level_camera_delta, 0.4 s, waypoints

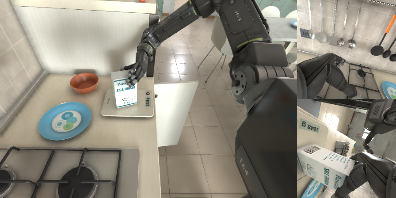R -65 364 499, -80 47 -36, 42 2 -91, 81, tips 14 -15 102, 18 86 105, 3 85 105, -11 85 102, -24 84 88. L -167 266 3, -36 61 71, 89 0 45, 81, tips 13 10 103, 18 -89 104, 3 -89 105, -11 -90 102, -24 -88 86. Camera 883, 4 69 72, 100 -6 0

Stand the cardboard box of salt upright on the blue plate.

R537490517t499507502i500499500m500500500r500499501l500500500 L500500500500500500500
